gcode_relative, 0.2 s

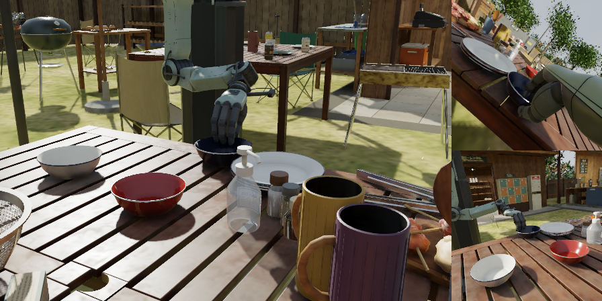R 369 364 42, 43 9 -90, 88 19 43, 25, tips 20 34 149, 27 78 150, 5 79 150, -16 79 146. Camera 1464 970 421, -83 -47 -31, -50 87 0

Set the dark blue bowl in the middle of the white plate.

G91 G1 X-0.8 Y0.5 Z0.0 A0.0 B0.0 C0.0 S21.8
M100 (thumb) 0.0 -1.6 0.8
M100 (index) 0.0 -3.4 -0.1
M100 (middle) 0.0 -3.7 0.7
M100 (ring) 0.0 1.5 0.0
